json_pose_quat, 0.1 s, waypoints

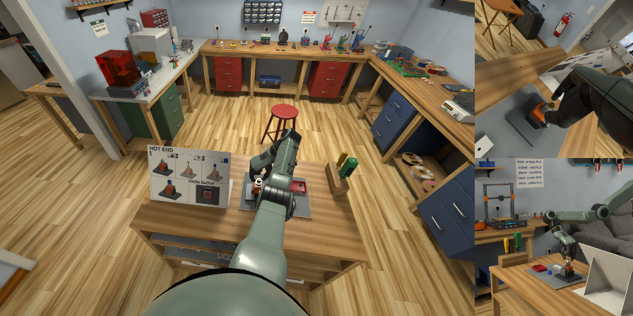R 658 -221 138, 0 0 -100, 2 100 0, 17, tips 19 31 149, 20 82 150, 8 52 89, -14 49 80. Base. Camera 110 -14 865, 69 -12 -71, -17 -98 0
{"arm": {"position": [0.658, -0.221, 0.138], "rotation": [0.002, 0.009, 1.000, -0.001], "gripper": 0.017, "thumb": [0.019, 0.031, 0.149], "index": [0.020, 0.082, 0.150], "middle": [0.008, 0.052, 0.089], "ring": [-0.014, 0.049, 0.080]}, "base": [0.000, 0.000, 0.000]}

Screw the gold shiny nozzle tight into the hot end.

{"arm": {"position": [0.658, -0.222, 0.139], "rotation": [0.001, -0.041, 0.999, 0.000], "gripper": 0.009, "thumb": [0.020, 0.039, 0.147], "index": [0.021, 0.074, 0.149], "middle": [0.008, 0.052, 0.087], "ring": [-0.014, 0.049, 0.078]}, "base": [0.000, 0.000, -0.001]}
